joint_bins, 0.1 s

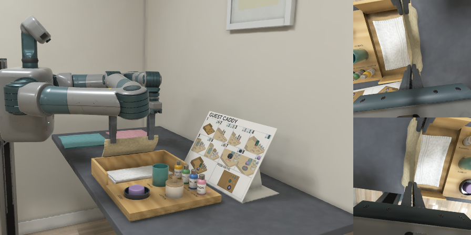R joints 91 29 -79 136 -81 97 -91, 395 -88 954, -1 1 -100, 31 -95 -1, 5. L joints 93 11 -85 95 94 -97 -77, 562 -35 954, -1 2 -100, -31 95 2, 4. Torso joints 639. Base. Camera 409 -1533 1324, 17 97 -18, 98 -17 3

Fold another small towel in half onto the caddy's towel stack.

123 137 129 130 123 125 121 0 127 121 126 119 127 127 125 0 128 128 128 128
